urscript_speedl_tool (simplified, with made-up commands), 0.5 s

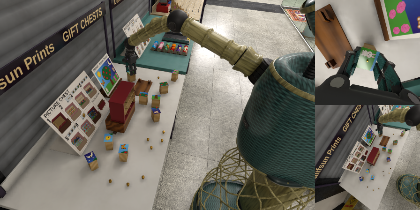R -159 901 1410, 0 100 0, -63 1 78, 45. Base. Camera 987, 3 66 75, 100 -5 0

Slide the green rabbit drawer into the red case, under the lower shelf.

speedl(in_tool([0.027, -0.071, -0.129, 0.00, 0.01, -0.07]), a=5)
rq_move(173)
set_base([0.000, 0.000, 0.000])
